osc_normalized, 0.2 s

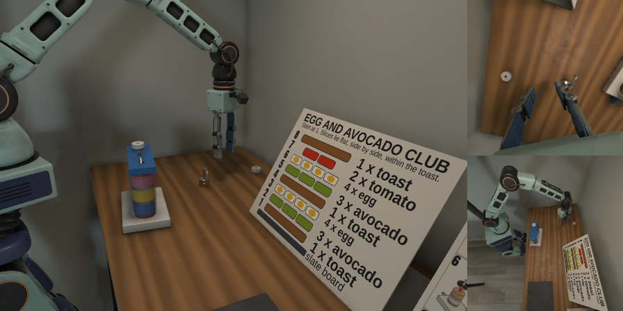R 573 -157 108, 0 0 -100, -99 -16 0, 49. Base. Camera -149 -876 452, 69 64 -34, 69 -73 1

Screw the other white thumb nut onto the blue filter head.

[0.176, -0.039, -0.033, 0.001, 0.005, 0.314, 0.29, 0.002, 0.000, 0.000]
